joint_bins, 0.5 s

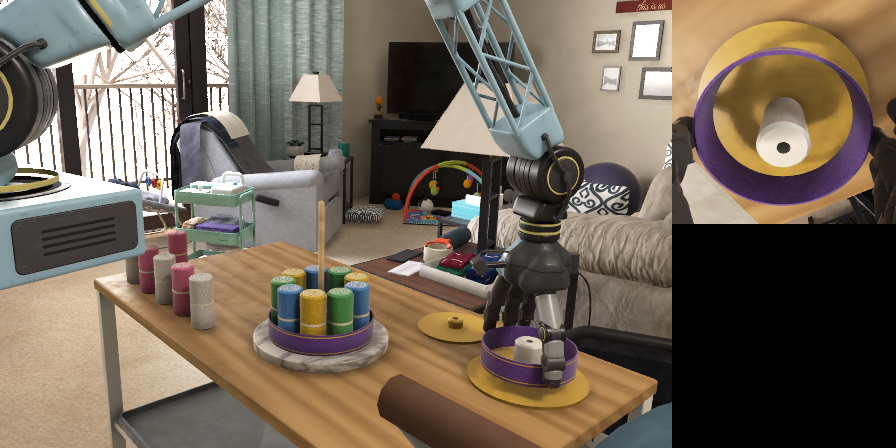R joints 37 55 3 92 -5 33 -76, 656 -408 57, 0 0 -100, 71 71 0, 141, tips 0 -84 176, 30 95 176, 0 80 179, -30 95 176. Torso joints 553. Camera -226 -736 473, 75 61 -24, 64 -77 1

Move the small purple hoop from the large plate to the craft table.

128 120 129 130 128 134 128 211 128 128 128 128 128 128 128 128 128 128 128 128 128
